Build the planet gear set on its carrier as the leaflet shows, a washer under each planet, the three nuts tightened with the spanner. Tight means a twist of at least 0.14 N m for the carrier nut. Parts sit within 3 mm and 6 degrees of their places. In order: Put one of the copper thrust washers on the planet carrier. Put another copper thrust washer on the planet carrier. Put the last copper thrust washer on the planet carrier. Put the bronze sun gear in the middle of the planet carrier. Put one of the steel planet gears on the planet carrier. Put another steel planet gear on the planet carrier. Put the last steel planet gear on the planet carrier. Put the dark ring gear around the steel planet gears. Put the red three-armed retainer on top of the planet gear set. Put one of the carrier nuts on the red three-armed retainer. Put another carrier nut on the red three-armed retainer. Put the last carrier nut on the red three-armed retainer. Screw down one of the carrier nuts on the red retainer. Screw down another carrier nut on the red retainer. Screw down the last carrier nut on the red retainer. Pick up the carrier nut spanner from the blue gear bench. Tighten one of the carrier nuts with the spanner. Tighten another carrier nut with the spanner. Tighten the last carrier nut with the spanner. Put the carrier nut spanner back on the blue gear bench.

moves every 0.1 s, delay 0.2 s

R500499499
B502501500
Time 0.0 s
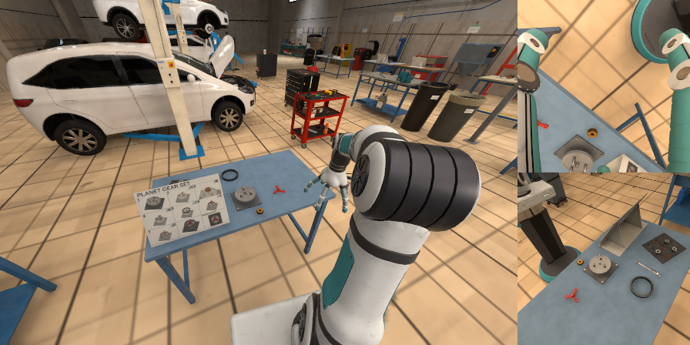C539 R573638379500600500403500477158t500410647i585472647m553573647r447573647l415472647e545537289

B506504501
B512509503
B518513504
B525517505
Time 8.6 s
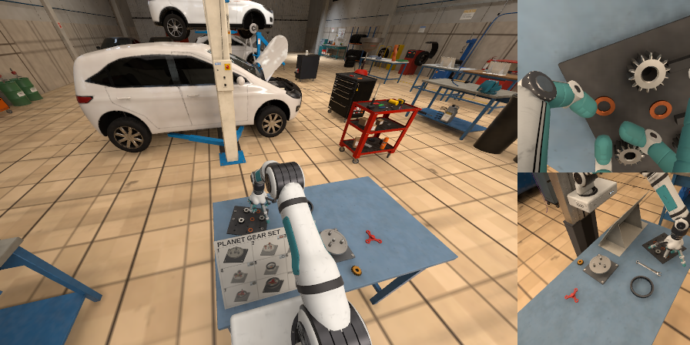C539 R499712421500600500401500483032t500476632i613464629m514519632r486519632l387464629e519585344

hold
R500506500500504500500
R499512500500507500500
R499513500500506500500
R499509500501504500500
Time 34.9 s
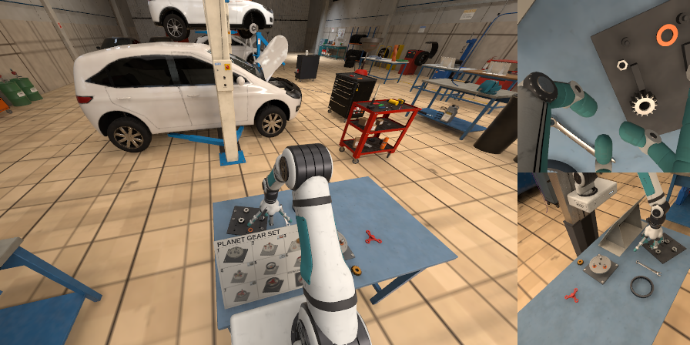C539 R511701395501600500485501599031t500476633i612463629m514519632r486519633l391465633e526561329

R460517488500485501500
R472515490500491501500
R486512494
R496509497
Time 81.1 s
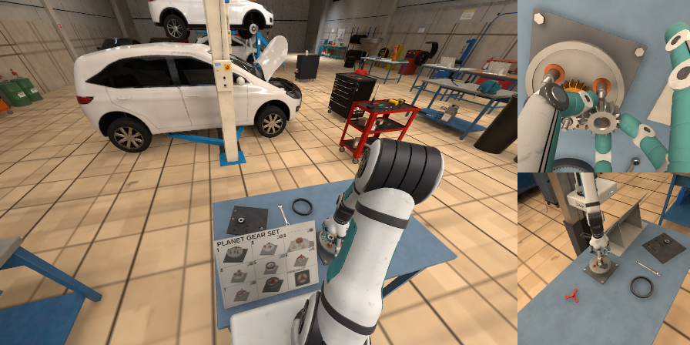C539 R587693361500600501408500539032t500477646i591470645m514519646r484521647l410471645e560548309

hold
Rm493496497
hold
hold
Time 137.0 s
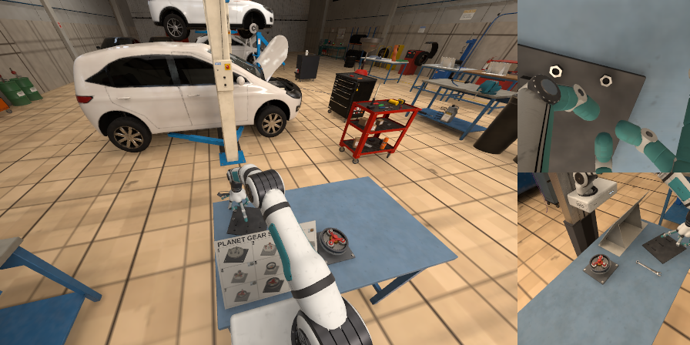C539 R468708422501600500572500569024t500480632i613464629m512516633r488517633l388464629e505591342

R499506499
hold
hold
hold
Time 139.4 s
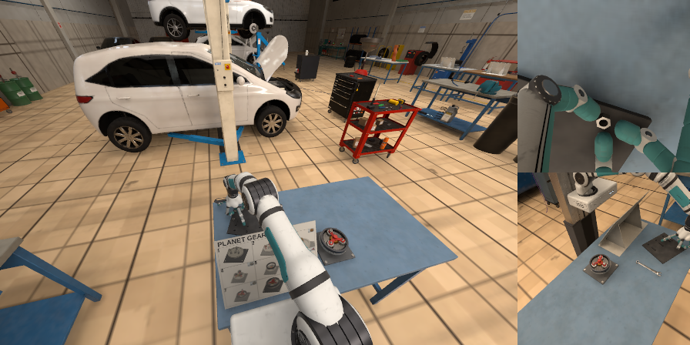C539 R463719422500600499565500576021t500482632i613464629m511515633r489516633l388464629e501601344

Rt500505500m497496500r503496500
Rt500505500m497495499r503496499
Rt500499500m500499499r503495500
Rt500502498i499500501m498498497r501498498l501500501
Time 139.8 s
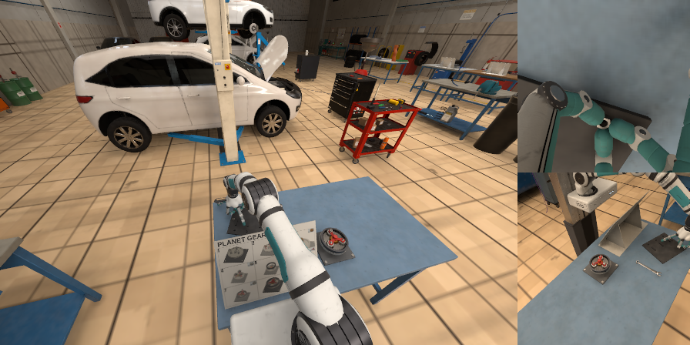C539 R463719422500600500565500576010t500488633i613464629m507510634r492511633l388464629e501601344

Rt500504497i495501505m497497497r502498497l503501503
Rt500504498i494502505m498498499r501500498l505501504
R501497499t500503498i494502505l506502505
R501493499i495502504r501499499l506502505
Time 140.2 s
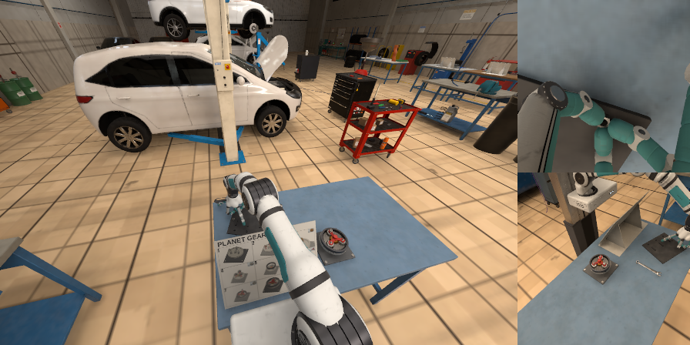C539 R463718422500600499565500576009t500488633i609465632m507510633r493510633l390464632e501601344

R501490499t500503498i494502505m498497498r501498499l505502504
R501490500i494502504l506502504
R501492500i495501503l506502504
hold
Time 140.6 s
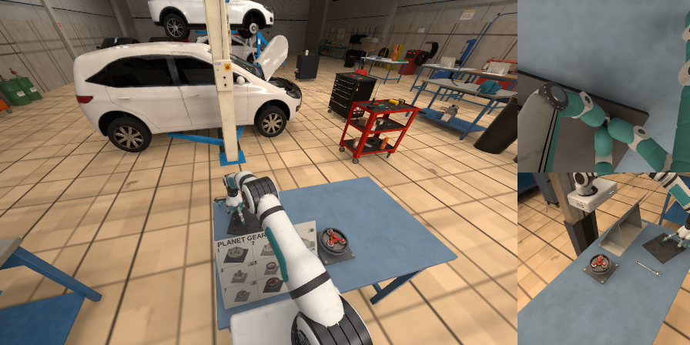C539 R463716421500600499565500576008t500488632i603467637m507510633r493510633l396466636e501600343

Ri497501502r502498498l504501503
Ri498501501l502501502
Ri499500501
R504494500i501500500r501498499l499500499
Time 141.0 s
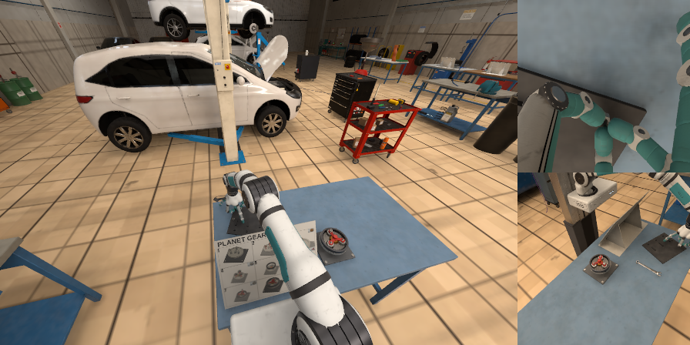C539 R463715422500600499565500576008t500488632i599468640m507510633r493510633l402468640e501599343

R509487501i501500499
R521482504500494501500
R535481507500484500500
R546481511500476500500
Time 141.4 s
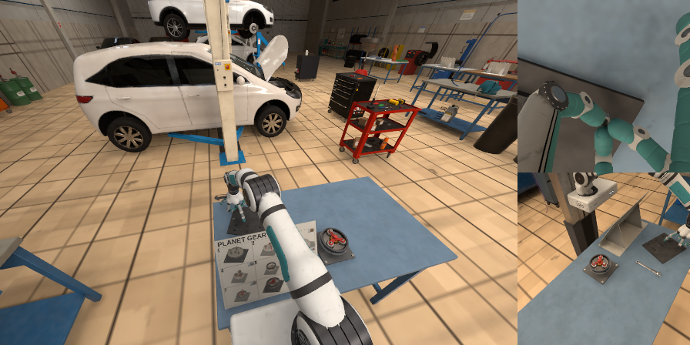C539 R466711422500600500564500577008t500488632i598468640m507510633r492510633l402468640e502597343

R551481512500474500500r502498498l501500501
R554481512500474500500i498500501m498497497l502500501
R555482511500474500500i497501502l503501502
R556484507500474500500i497501502l504501502
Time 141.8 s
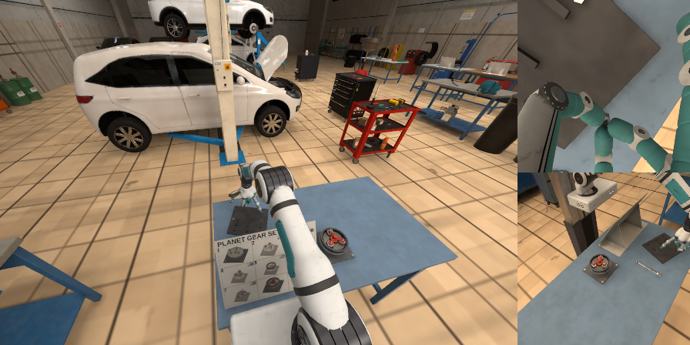C539 R485703427500600500533500594008t500488632i599468640m507510633r493510633l401468640e511589344

R557486501500473499500i497501502l503501502
R556489493500473499500i497501502
R555493485500473500500
R553497479500474500500
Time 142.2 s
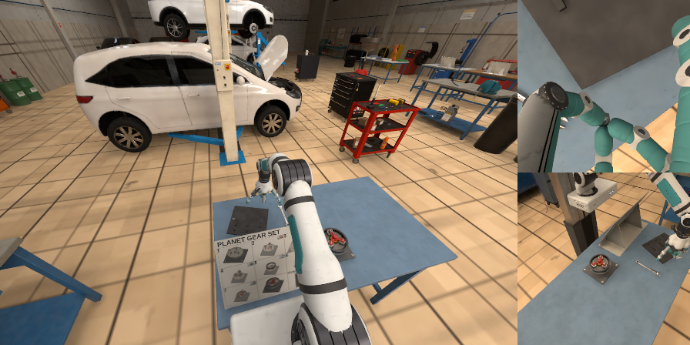C539 R510697430500600500493500600008t500488633i595469642m507510633r493510633l405469642e523582343

R552498476500474499500
R552498474500474499500
R552497473499475500500
R553498473499475500500
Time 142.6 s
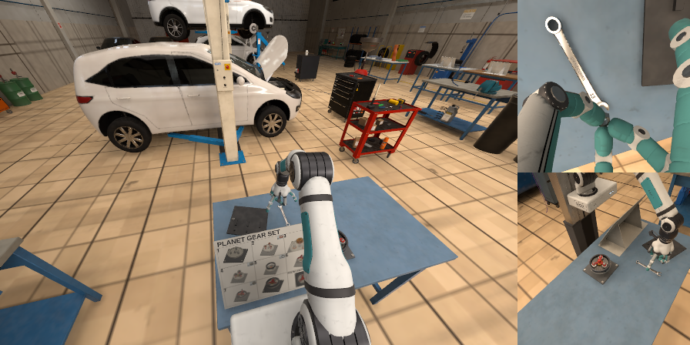C539 R533696421500600500454500589008t500488633i594470643m507510633r493510633l406469643e534573339

R553499473500474499500
R551499470500474499500
R548498466500474500500
R544496461500473500500
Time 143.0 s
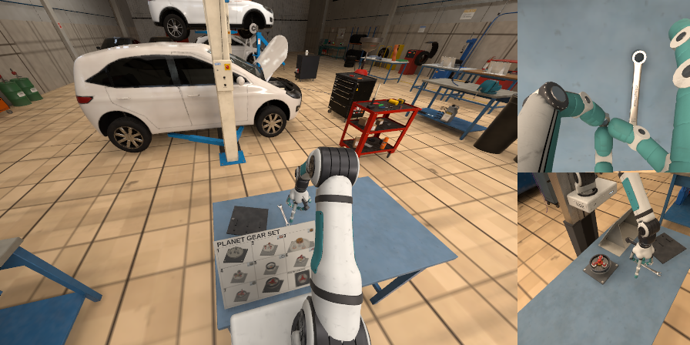C539 R558696407500600500421500561008t500488633i593470643m507510633r493510633l406469643e548564332

R538493455500473499500
R532491451500474499500
R526491449499474499500
R523492448499473499500
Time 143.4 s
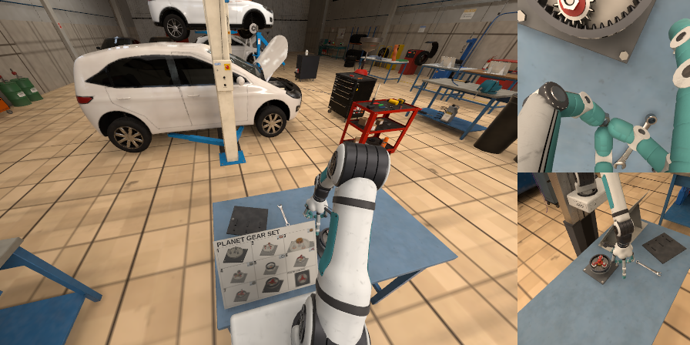C539 R575693388500600501403500525008t500488633i593470643m507510633r493510633l406469643e555556322

R522493448499472500500
R519495454500476500500
R515498464500484500500
R510502477499492499500
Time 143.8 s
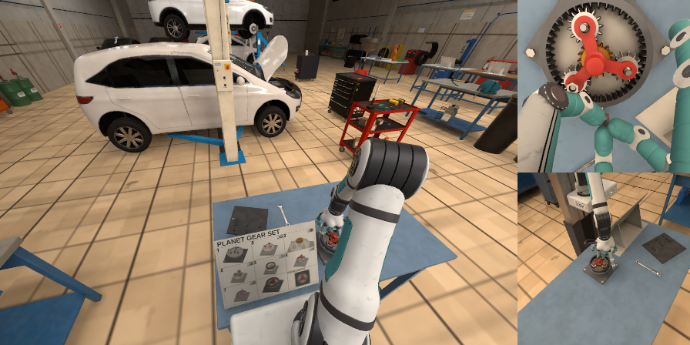C539 R584691369500600500401500489008t500488633i593470643m507510633r493510633l406469643e558549312

R504507490499497499500
R500507498i501500499m498498499l499500500
Ri503499498l498499499
Ri504499498l497499498
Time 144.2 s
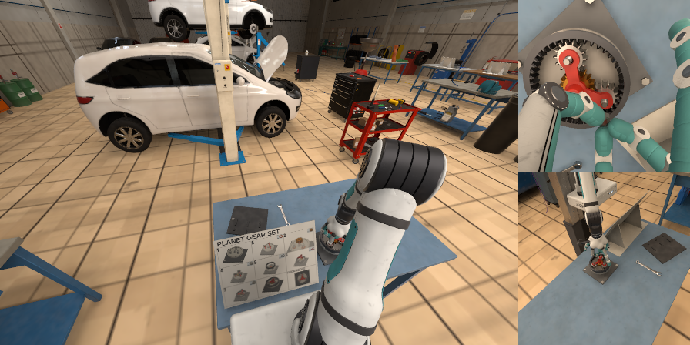C539 R587693361500600500402500478008t500488633i593470643m507510633r493510633l405469642e560548308

Ri504499498l497499498
hold
hold
Ri502499499l499500499
R499500499
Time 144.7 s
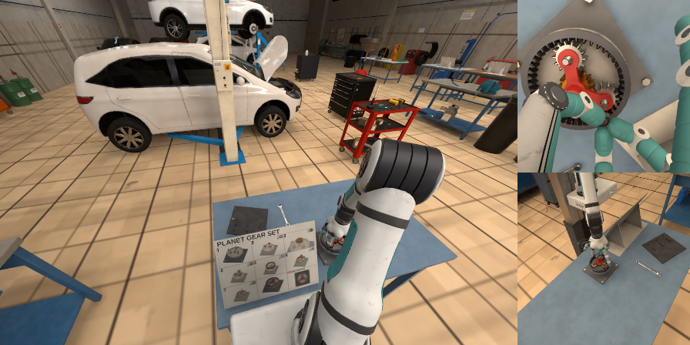C539 R587693361500600500402500478008t500488633i599468640m507510633r493510633l402468640e560548308

hold
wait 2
R500506498
R500512497
R501513498
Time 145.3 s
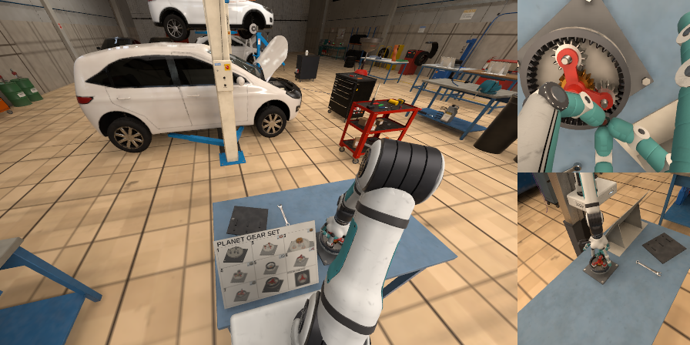C539 R587694361501600500402501478008t500488633i600468640m507510633r493510633l401468640e560548309

R500509499500502500500
R500505499500510500500
R500502500501520500500
R500501499501527500500
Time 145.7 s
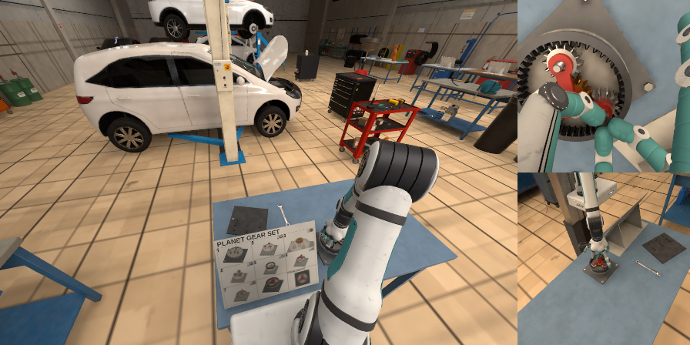C539 R587699360500600500402500481008t500488633i600468640m507509633r492510633l401468640e561551312

R500500499500530500500i499500501m497498497
R500501499500532500500i498501501l502500501
R500501499500532500500t500504497r502497498l503501502
R500500499500531500500i498501501l504501503
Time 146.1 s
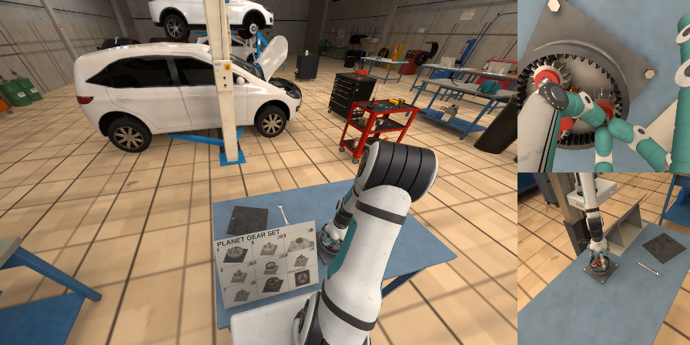C539 R587699361500600500401500516008t500488632i600467640m507509633r492511633l401468640e562551312

R500500499500531500500i497501502
R500500499500532500500i496501502
R501500499500532500500
R501500499500531500500
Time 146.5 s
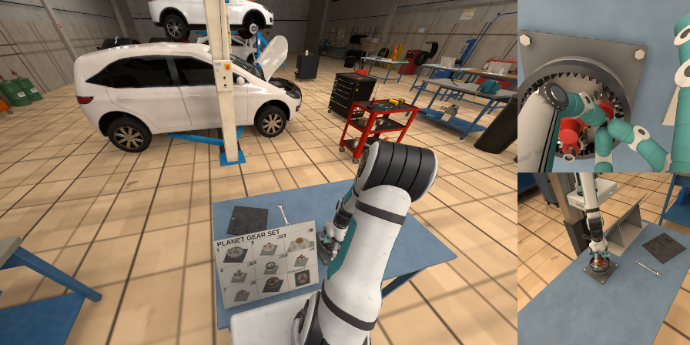C539 R587699361500600500420500560009t500488632i597469641m507510633r492511633l405469642e562551312

R500500498500529500500t500502498m498498498r501498498
R500500498500518500500t500501499i501500500m499499499r500499499
R501500498500506500500t500499500m501500500r499500500
Rm501501500
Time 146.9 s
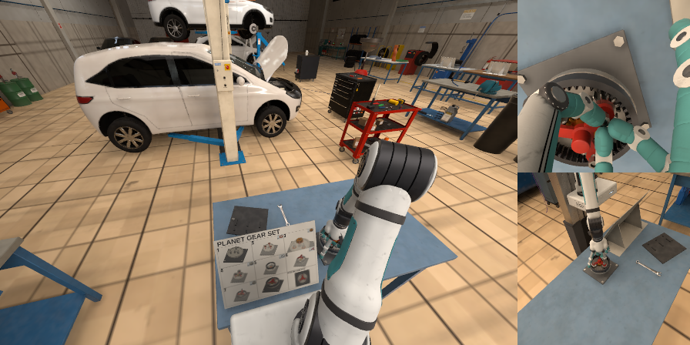C539 R587699361501600500456500590009t500488632i593470643m507510633r492511633l405469643e562551312

R500500499t500498500r499501500
R500500499t500498500m501501500
Rt500496500m502503500r498503500
Rt500494500i506498496m503505500r497505500l494498496
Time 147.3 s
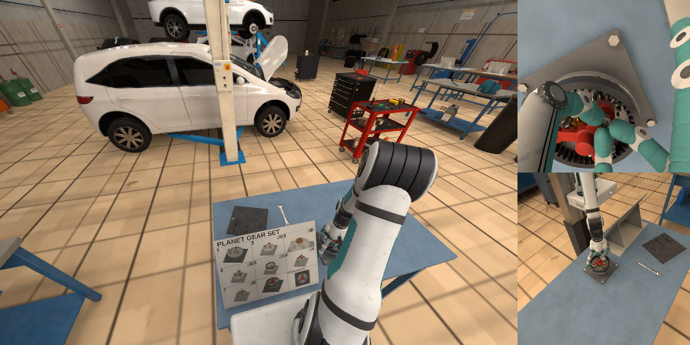C539 R587700361501600500461500592011t500487632i595469643m508511633r491511633l405469643e562551312

Ri511496492l488496492
Ri512496491r499502500l487496491
Ri511496491l489497491
Ri508498494l493498494
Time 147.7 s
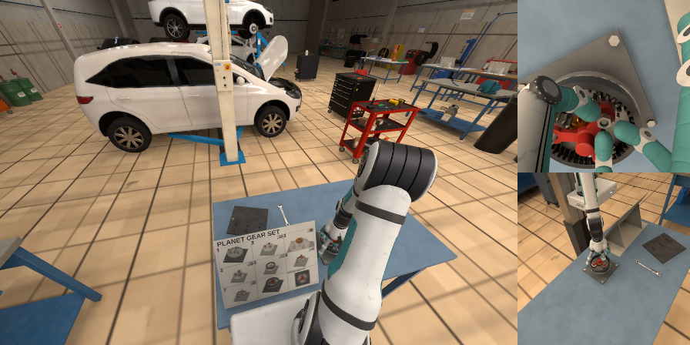C539 R587700361501600500461501592022t500481632i604466636m511515633r489516633l395466636e562551312

Ri505498496
Ri503499498l497499497
hold
R500498499
R504492500
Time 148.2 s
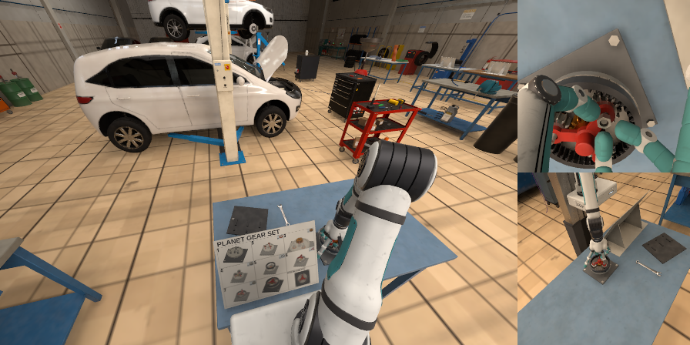C539 R587700361501600500461500592023t500481632i612464630m511516633r489516633l388464630e562551312

R507486502
R506486511500501500500
R502490522
R489496536500501500500
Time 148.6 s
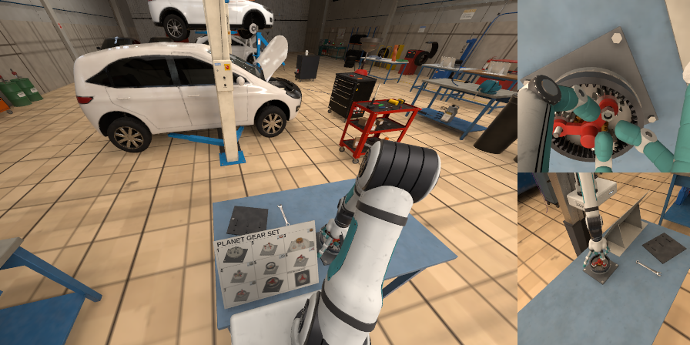C539 R589696362501600500461500592023t500481632i613463629m511516633r489516633l387463629e561550311

R477499547
R469501553500502500500
R467502553
R464502549501501501500
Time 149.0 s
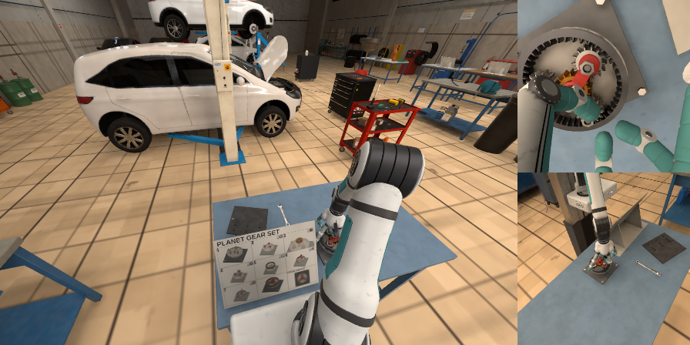C539 R584694376501600499463501593023t500481632i613463629m511516633r489516633l387463629e559553317

R461501543501502501500
R455500537
R450501531501502500500
R445501524
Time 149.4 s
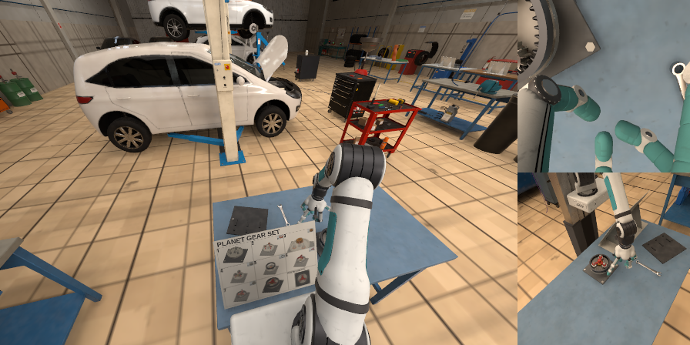C539 R569695398500600499466501594023t500481632i613463629m511516633r489516633l387463629e552561328

R443501519501501500500
R443501517501502501500
R443501518
R443501519500501501500
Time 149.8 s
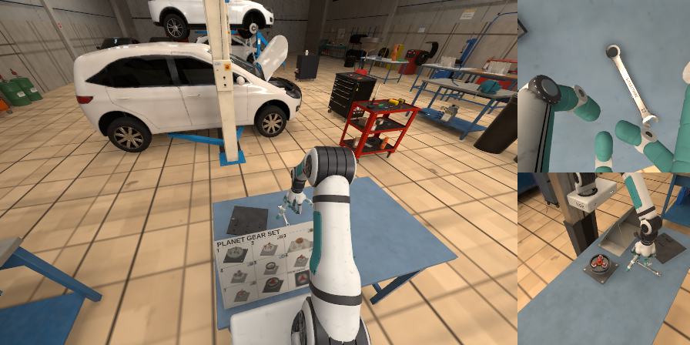C539 R542696411501600500468501595023t500481632i613463629m511516633r489516633l387463629e538566335

R443500519500502500500t500499501m501501500r499501500
R442501515
R442503508501501501500
R443506500501502501500
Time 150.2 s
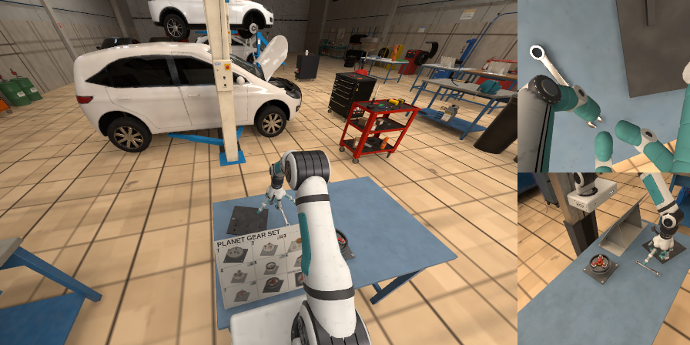C539 R517697419501600499471501596024t500480633i613463629m512516633r488516633l387463629e526573339

R444509493
R445512485500501501500
R446513480500502501500
R447514478
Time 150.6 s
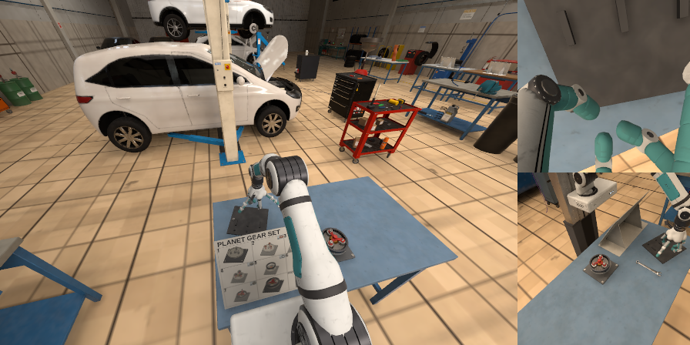C539 R494700419501600500473500596025t500480633i613463629m512517633r488517633l387463629e517577339

R450515479500502501500
R459515482
R470514486
R484511492
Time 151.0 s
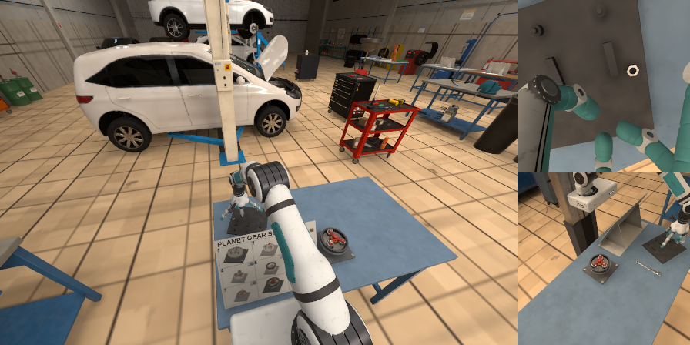C539 R471706411501600500476501597025t500480633i613463629m512517633r488517633l387463629e505581337

R495508496
R501504499
hold
hold
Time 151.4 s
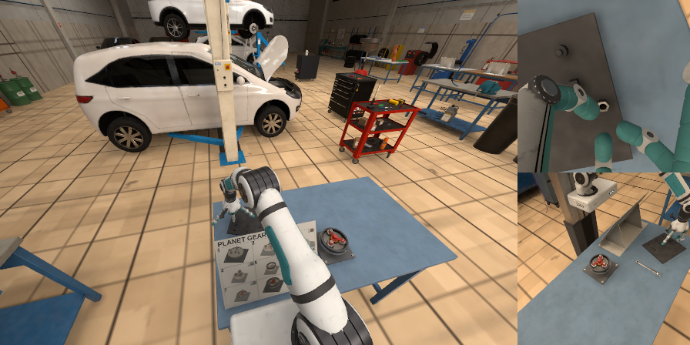C539 R462712407500600500476501597025t500480633i613463629m512517633r488517633l387463629e500585337

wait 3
R502499499
R503498499
hold
hold
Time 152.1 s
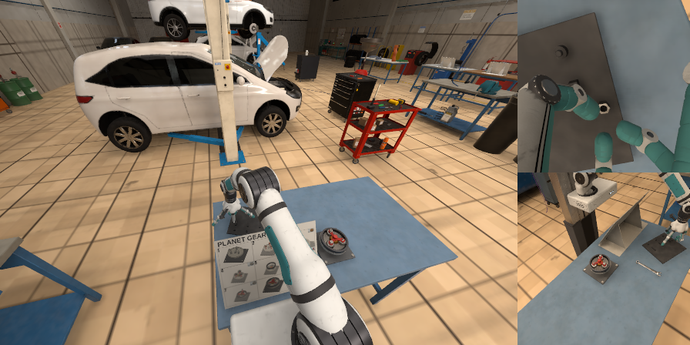C539 R462712407500600499476500597025t500480633i613463629m512517633r488517633l387463629e500585337

hold
R500505500500498500500t500501499m499499499r501499499
R500510500500496500500t500504498i498501502m498497498r502498498l503501503
R500511499500496500500t500501500i500500499m500499500r500499500l500500501
R500509499t500502499i499500501m499498499r501498499l502501502
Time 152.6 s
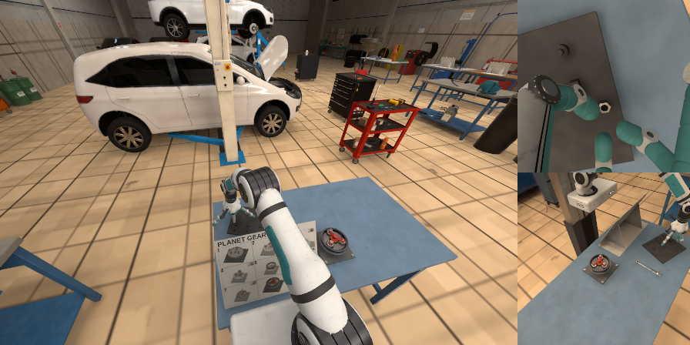C539 R462714407500600499474501597024t500480632i612463630m512516632r488516632l387463629e500587338

R501507499t500499501i502499498m500500501r500500501l499500499
R501504499
R501502499
hold
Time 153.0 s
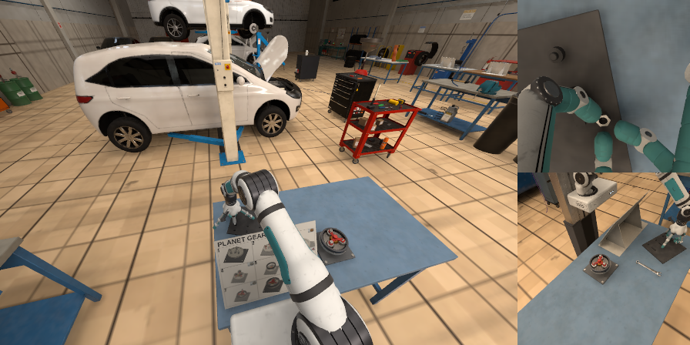C539 R462718407500600499471501596020t500482632i613463629m511515632r489515632l389464631e499589338

Rt500502500i501500499m499499500r501499500
Rt500505500m497496500r503496500
Rm497496500
Rt500505500m497496500r503496500
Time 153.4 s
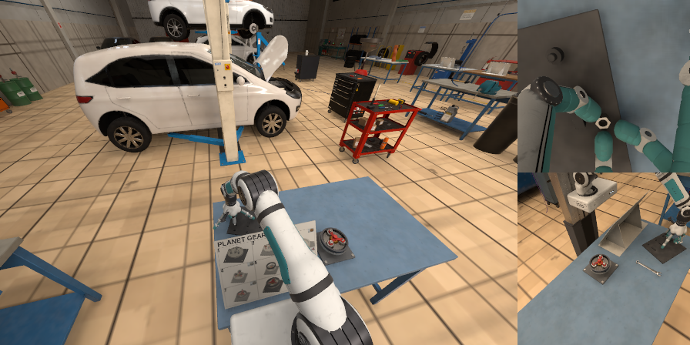C539 R462718407500600499471501596018t500483633i611464631m510514633r490514633l388464629e499590339

Rt500505500m497496500r503496500
Rt500503500m497496500r503496500
R502498499t500501499m499499499r501499499
R501495499t500503497i500500499m498498497r501498497l503501502
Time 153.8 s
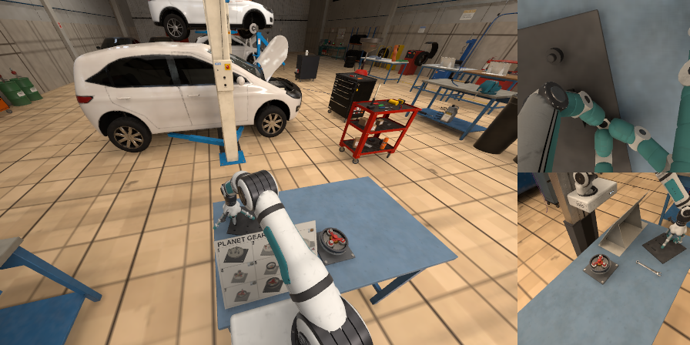C539 R462718407500600499471501596009t500488633i611464631m507510634r492511634l388464629e499589339

R501492499i497501503r502497496l505501505
R501489499t500504497i495502504m498497497l506502505
R501490500i495501504m498497498r502497498l506502505
R501494500i496501503l506502505
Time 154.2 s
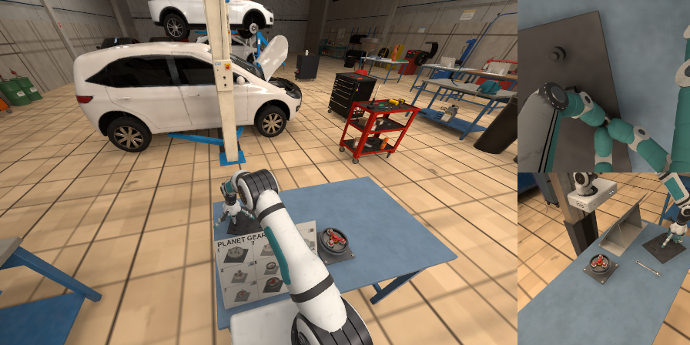C539 R462716407500600499471501596009t500488633i608465634m507510633r492510632l390464632e500588338

Ri495502504l506502504
R501498499l506502504
Rl506502504
Rl506502504
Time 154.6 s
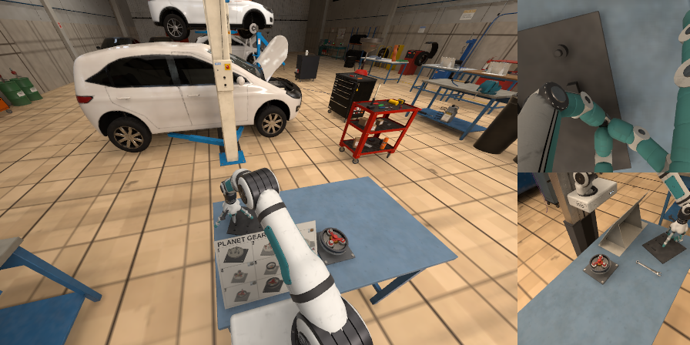C539 R462715407500600499471501596009t500488633i602467638m507510633r492510633l399467638e500587338

hold
R504493498
R511483496
R523475496
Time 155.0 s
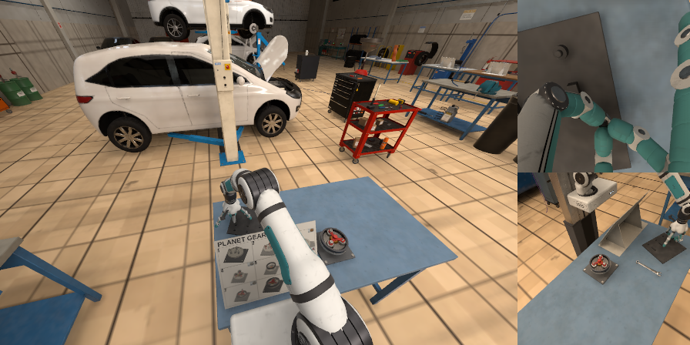C539 R462714407500600499471501596009t500488633i601468640m507510633r492510633l405469643e500586337

R538474497
R550478500500501500500
R558484505500502500500
R561490507500502499500
